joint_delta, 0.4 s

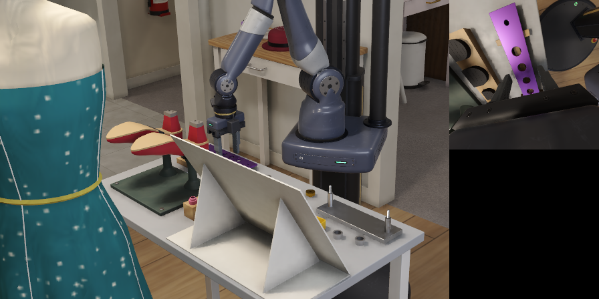R joints 52 28 118 0 34 -113, 250 -243 828, 0 0 -100, -88 48 0, 57. Torso joints 455. Camera 2017 480 1663, -85 -35 -40, -36 93 -6

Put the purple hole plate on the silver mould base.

R502516504501479497500
